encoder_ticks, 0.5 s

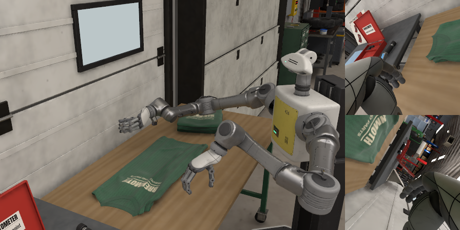R joints 49 51 -42 96 44 -19 -60, 848 -216 1015, 99 -1 -14, 1 100 -1, 74, tips 11 6 134, 25 96 136, 7 96 135, -11 97 131. L joints 52 73 -41 133 56 -90 75, 591 293 971, 0 0 -100, -99 -15 0, 75, tips 11 -5 134, 25 -96 136, 7 -96 135, -11 -97 131. Torso joints 618. Base. Camera 877 1383 1697, -16 -92 -37, -98 17 -1
2610,2633,1573,3138,2552,1837,1367,74,11,6,134,25,96,136,7,96,135,-11,97,131,2642,2874,1579,3562,2680,1021,2901,75,11,-5,134,25,-96,136,7,-96,135,-11,-97,131,618,0,0,2048

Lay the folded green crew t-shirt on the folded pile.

2731,2601,1537,3080,2920,1530,1676,75,12,6,134,25,97,136,7,97,135,-11,97,131,2641,2874,1579,3562,2680,1022,2902,75,11,-5,134,25,-96,135,7,-97,135,-11,-97,131,619,0,0,2048
